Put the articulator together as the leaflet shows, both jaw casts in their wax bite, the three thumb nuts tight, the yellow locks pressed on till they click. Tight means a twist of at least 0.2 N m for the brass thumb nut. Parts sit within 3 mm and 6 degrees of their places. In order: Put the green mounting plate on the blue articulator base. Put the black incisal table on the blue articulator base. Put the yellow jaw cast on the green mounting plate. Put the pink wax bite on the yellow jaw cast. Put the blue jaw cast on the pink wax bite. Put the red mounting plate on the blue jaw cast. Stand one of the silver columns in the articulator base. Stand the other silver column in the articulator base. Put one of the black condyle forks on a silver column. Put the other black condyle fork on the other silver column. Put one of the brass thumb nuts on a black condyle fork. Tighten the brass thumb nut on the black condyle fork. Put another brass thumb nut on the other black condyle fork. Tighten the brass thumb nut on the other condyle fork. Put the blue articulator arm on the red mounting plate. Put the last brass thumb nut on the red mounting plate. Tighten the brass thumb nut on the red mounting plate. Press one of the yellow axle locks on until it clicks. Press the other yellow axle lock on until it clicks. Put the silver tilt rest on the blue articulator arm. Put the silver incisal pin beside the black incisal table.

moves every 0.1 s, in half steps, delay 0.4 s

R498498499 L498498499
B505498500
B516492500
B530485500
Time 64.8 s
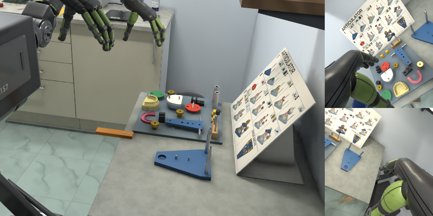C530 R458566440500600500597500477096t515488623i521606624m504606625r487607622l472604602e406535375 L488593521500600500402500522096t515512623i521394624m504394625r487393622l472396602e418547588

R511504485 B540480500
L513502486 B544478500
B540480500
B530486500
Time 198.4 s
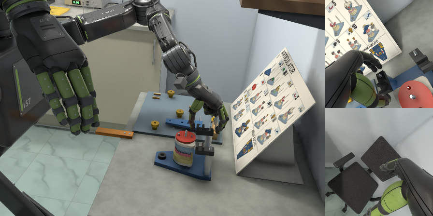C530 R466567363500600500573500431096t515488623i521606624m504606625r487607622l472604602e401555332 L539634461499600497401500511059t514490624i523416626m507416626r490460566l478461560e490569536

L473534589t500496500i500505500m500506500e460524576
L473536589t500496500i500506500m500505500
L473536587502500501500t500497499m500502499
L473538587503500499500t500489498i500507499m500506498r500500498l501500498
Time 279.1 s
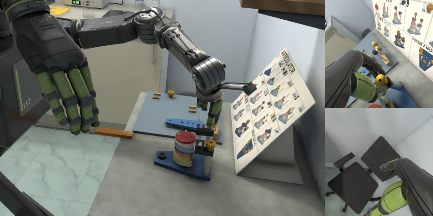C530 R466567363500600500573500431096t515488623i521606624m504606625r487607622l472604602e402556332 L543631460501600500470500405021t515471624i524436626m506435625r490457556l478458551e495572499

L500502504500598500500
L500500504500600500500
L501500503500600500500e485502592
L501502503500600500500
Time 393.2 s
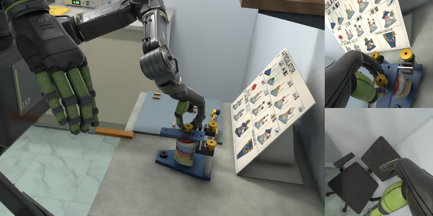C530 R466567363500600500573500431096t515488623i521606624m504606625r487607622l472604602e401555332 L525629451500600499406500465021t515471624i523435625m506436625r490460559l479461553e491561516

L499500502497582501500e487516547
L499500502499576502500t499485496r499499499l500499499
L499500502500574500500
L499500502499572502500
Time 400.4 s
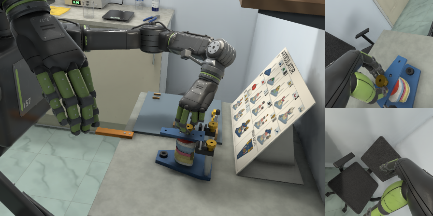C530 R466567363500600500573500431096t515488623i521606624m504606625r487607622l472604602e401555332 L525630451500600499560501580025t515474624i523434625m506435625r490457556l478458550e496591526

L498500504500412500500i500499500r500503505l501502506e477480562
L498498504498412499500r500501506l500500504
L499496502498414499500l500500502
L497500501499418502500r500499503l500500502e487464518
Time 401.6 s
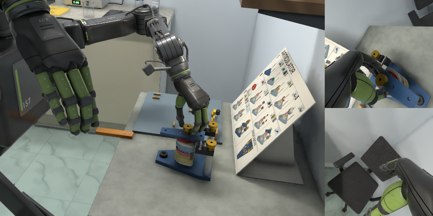C530 R466567363500600500573500431096t515488623i521606624m504606625r487607622l472604602e401555332 L525630451499600499420500560030t515476624i524431625m506431625r490459565l478460558e490581542

L497498501502404501500e509474407
L495500502502404501500e495448403
L496496503502404501500e483436404
L496496503500418500500e487466425
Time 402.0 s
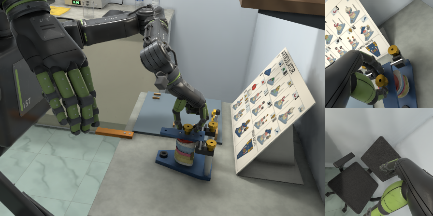C530 R466567363500600500573500431096t515488623i521606624m504606625r487607622l472604602e401555332 L525630451500600498400500492030t515476624i524431625m506431625r490460566l479461560e494576527

L497496501500440500500t500498500i500501500m500503500e493492450
L498498504499462502500t500495500i500504500m500505500
L500498504499480502500m500505500
Lt500496500i500504500m500504500
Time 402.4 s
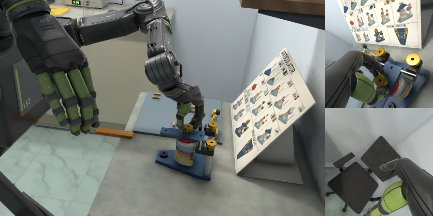C530 R466567363500600500573500431096t515488623i521606624m504606625r487607622l472604602e401555332 L525630451500600499431500427030t515476624i524431625m506431625r490460566l479461560e494567507

Lt501499499i500499500m500501499
Lt501493498i500501499m500503498r500500499l500500499
Lt501488497i499504499m500505498r500500497l500500497
Lt501485497i499506499m500507498l501500497
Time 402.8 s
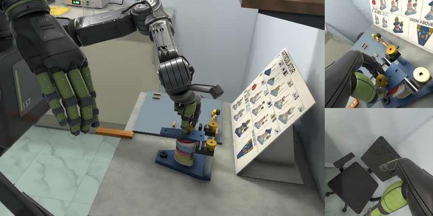C530 R466567363500600500573500431096t515488623i521606624m504606625r487607622l472604602e401555333 L525630451500600499458499409024t515473624i524434625m506435626r490460566l479461560e493566500

Lr500500497l501499497
L499498502500510500500r500500497l501499497e496490503
L499498502500528500500t501487496i499506498m500507497r500500497
L498498504501554498500r500500497l500500498
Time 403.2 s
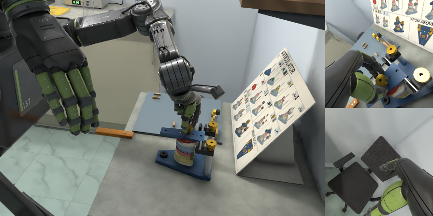C530 R466567363500600500573500431096t515488623i521606624m504606625r487607622l472604602e401555333 L525630451500600499458499409022t515472624i524435625m506436625r490460564l479461558e493566500

L500500504501580498500r500499497l500500498
L501498503500594500500e496486575
L501498503500598500500r500499498l500499498
L501500503498598499500e491502589
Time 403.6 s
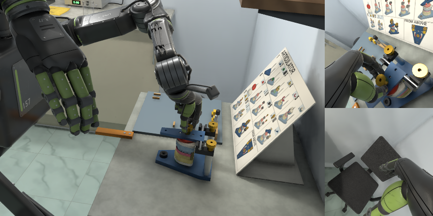C530 R466567363500600500573500431096t515488623i521606624m504606625r487607622l472604602e401555333 L525630451500600500445499417021t515471624i523435625m506436625r490460560l479460554e492565501

L501498503498596499500
L501498503500596500500i500505499m500506498r499499499l500499499
L501500503500598500500e484524581
L501500503498592499500
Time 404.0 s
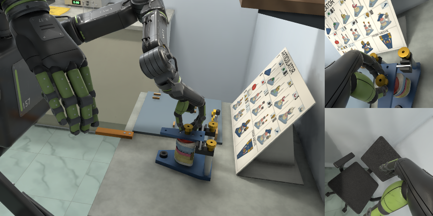C530 R466567363500600500573500431096t515488623i521606624m504606625r487607622l472604602e401555333 L525630451500600500404500473021t515472624i523435625m506436625r490459557l479459552e492562516

L499500502498584499500r500498499e486516549
L499500502499578502500
L499498502499576502500
L500498500498574499500
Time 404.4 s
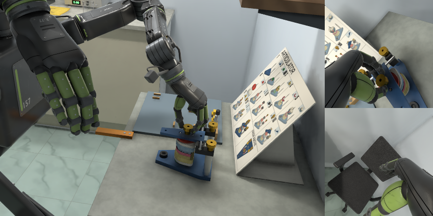C530 R466567363500600500573500431096t515488623i521606624m504606625r487607622l472604602e401555332 L525630451500600500411500546021t515472624i524435625m506436625r490458556l478458551e489566535

L498498499498576499500e518578500
L497498501500582500500e524596482
L497500501500588500500e527580462
Re504500497 L497498501500592500500
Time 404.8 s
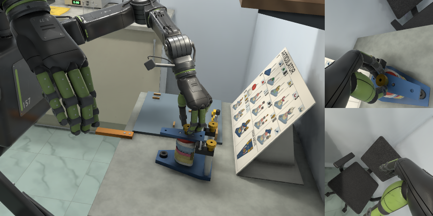C530 R466567363500600500573500431096t515488623i521606624m504606625r487607622l472604602e401555332 L525630451499600500452500588021t515471624i524435625m506436625r490457556l478458551e487571543

L497498501500590500500
L496498500498572499500
L496498500500550500500t499491498i499504499m500504499
L496498503501530498500t500498500i500501500m500501500
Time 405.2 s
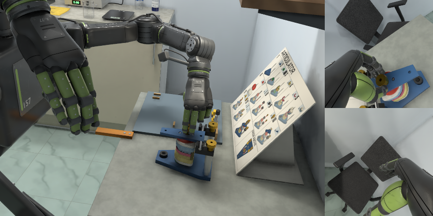C530 R466566363500600500573500431096t515488623i521606624m504606625r487607622l472604602e401555332 L525629451500600500513500599021t516471624i524435625m506436625r490457556l478458551e492588539

Lt500501500i500498500m500499500
L499498502500500500500t500503500i500496500m500497500
L499498502502490501500e497492505
L498500504502472501500i500499500
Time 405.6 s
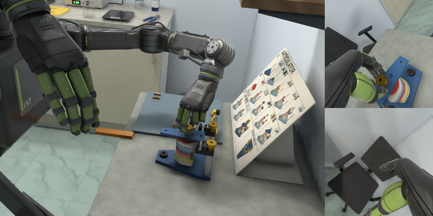C530 R466567363500600500573500431096t515488623i521606624m504606625r487607622l472604602e401556332 L525630451499600499557501582021t515472624i524435625m506436625r490457556l478458551e496592527

L498498504500452500500m500498500
L498500504500428500500r500502504l500501503
L498498504501412498500i500499500r500501504e478482565
L498498504498412499500m500499500r500502507l501502506
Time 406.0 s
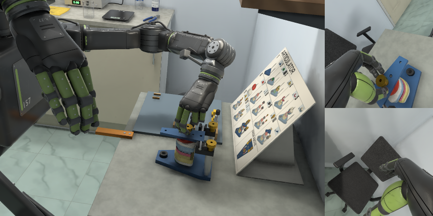C530 R466567363500600500573500431096t515488623i521606624m504606625r487607622l472604602e401555332 L525630451499600500554501584028t515475624i524431625m506433626r490457556l478458551e496591526

L499496502498416499500t500501500r500500504l500501503e480468542
L499498502500418500500r500499503l500500503
L498498499500418500500r500500502l500500502
L498498499500416500500e500484496
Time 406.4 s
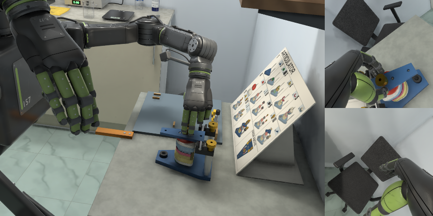C530 R466566363500600500573500431096t515488623i521606624m504606625r487607622l472604602e401555332 L525630451500600500501500600029t515475624i524431625m506431626r490458559l478459554e492589538

L499498502500414500500
L499498502498412499500r500501501l501500501
L497496501500408500500
L497496501500404500500r500501501
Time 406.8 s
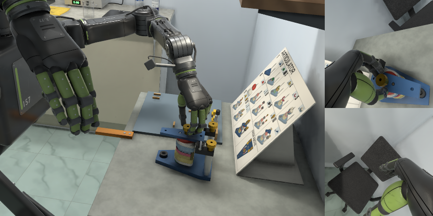C530 R466567363500600500573500431096t515488623i521606624m504606625r487607622l472604602e401555332 L525630451500600500443500582030t515476624i524431625m507431626r490459564l478460558e489582544

L498498499500402500500r500500501l500501501e521478417
L498498499502402501500e517474407
L497498501502402501500e512478408
L496498503502402501500e501462408
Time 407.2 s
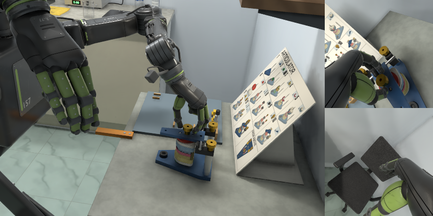C530 R466567363500600500573500431096t515488623i521606624m504606625r487607622l472604602e402555332 L525630451500600499404500527030t515476624i524431625m506431626r490460565l479460559e492579537

L496498503502404501500e488438404
L497496501502412501500e485452415
L497494501500430500500e488476437
L496496503499454502500t500496500i500504500m500506500e491486458
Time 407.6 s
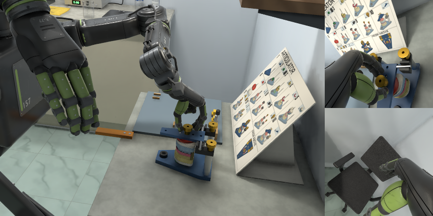C530 R466567363500600500573500431096t515488623i521606624m504606625r487607622l472604602e402555332 L525630451500600498411499455030t515476624i524431625m507431626r490460566l479461560e495575519

L498498504499474502500
L498498504500488500500t500496500i500504500m500506499
Lt500499500i499500500m500502499
Lt501494499i499502500m500503499r500500499l500499499
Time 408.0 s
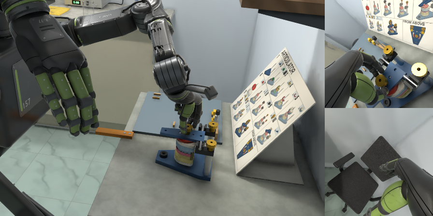C530 R466567362500600500573500431096t515488623i521606624m504606625r487607622l472604602e402555332 L525630451501600499451500413030t515476624i524431625m506431626r490460566l479461560e493565502

Lt501488497i499504499m499505498r500500497l501500497
Lt501485496i499506498m499507497l501500497
L499498502500506500500t501487496r500500497l501499497
L499498502500520500500t500490498i500505499m500506498r500500497l501500497
L500498504500542500500t500491498r500500497l500500498
